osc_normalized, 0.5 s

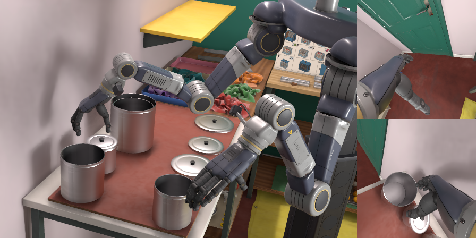R 646 -238 219, -9 1 -100, 98 -17 -10, 78, tips 15 0 125, 21 93 126, 4 93 125, -13 94 122, -28 95 107. L 455 301 301, 0 0 -100, -98 -19 0, 96, tips 15 29 113, 21 -123 113, 4 -123 114, -13 -124 111, -29 -119 91. Base. Camera 896 1106 910, -34 -84 -42, -94 33 9

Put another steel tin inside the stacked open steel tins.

[0.188, 0.242, -0.217, -0.004, 0.013, 0.087, -0.63, 0.000, 0.000, 0.000, 0.000, 0.000, 0.000, 0.000, 0.000, 0.000, 0.000, 0.000, 0.000, 0.000, 0.000, 0.000, 0.000, 0.000, 0.000, 0.000, 0.000, 0.000, -1.00, 0.000, 0.000, 0.000, 0.000, 0.000, 0.000, 0.000, 0.000, 0.000, 0.000, 0.000, 0.000, 0.000, 0.000, 0.000, 0.000, 0.000, 0.000]
